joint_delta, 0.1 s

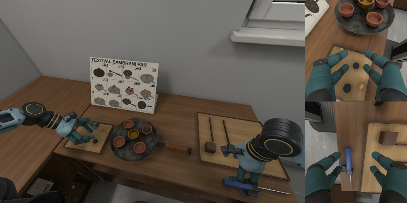R joints 53 75 -62 137 78 -91 57, 334 -246 105, 0 0 -100, 100 4 0, 66, tips 19 -41 132, 19 41 131, -19 41 131, -19 -41 131. L joints 62 104 -89 111 136 -53 0, 355 360 84, 21 -64 -74, -95 -32 2, 34, tips 19 25 131, 19 -25 131, -19 -25 131, -19 25 131. Torso joints 643. Base. Head 12 45. Camera 131 18 586, 69 15 -71, 21 -98 0

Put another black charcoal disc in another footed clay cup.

R500499500500500499500501t500500500i500500500m500501500r500499500 L509458436417641458322499t500499500i500500500m500500500r500500500 B500500500
